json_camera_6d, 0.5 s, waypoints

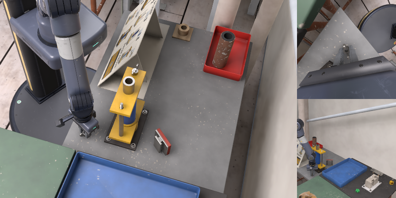R -232 122 1494, -7 54 84, -72 -61 34, 20. Base. Camera 2080, 6 -55 -83
{"arm": {"position": [-0.232, 0.122, 1.494], "rotation": [-0.693, 0.579, -0.429, -0.718, -0.609, 0.338], "gripper": 0.020}, "base": [0.000, 0.000, 0.000]}

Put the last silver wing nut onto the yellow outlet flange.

{"arm": {"position": [-0.210, 0.020, 1.337], "rotation": [-0.510, 0.700, -0.499, -0.858, -0.456, 0.237], "gripper": 0.000}, "base": [0.000, 0.000, 0.000]}
